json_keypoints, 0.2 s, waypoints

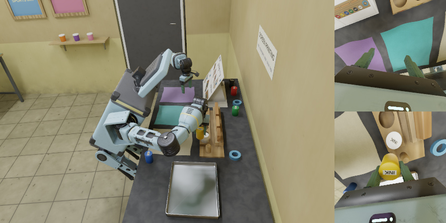R 516 -162 144, -1 -1 -100, 99 -14 -1, 48. L 415 294 180, 0 0 -100, -50 -87 0, 84. Base. Camera 530 -1290 1112, -14 80 -58, 99 12 -9
{"right": {"points": [516.7, -160.6, 264.5, 482.2, -156.7, 144.7, 549.4, -166.4, 144.3]}, "left": {"points": [415.1, 294.0, 300.5, 388.6, 249.1, 180.6, 440.4, 338.7, 180.3]}, "base": [0.0, 0.0, 0.000]}

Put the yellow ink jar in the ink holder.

{"right": {"points": [531.5, -126.8, 265.5, 502.8, -124.8, 145.4, 560.6, -128.5, 145.6]}, "left": {"points": [414.8, 294.1, 300.9, 388.4, 249.0, 181.1, 440.2, 338.7, 180.7]}}
